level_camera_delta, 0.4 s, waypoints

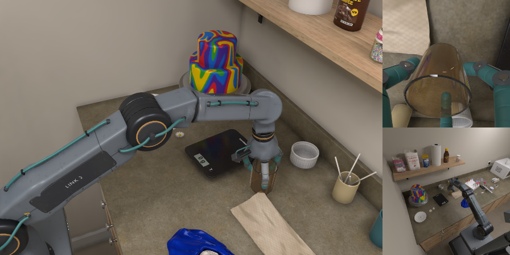R 221 770 755, 13 99 5, 3 -6 100, 64, tips 0 -49 146, 29 17 146, -32 19 146. Camera 844, 1 62 78, 100 -1 0

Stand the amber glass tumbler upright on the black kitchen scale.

R466447555500490500485t500516497i481489492m520488493
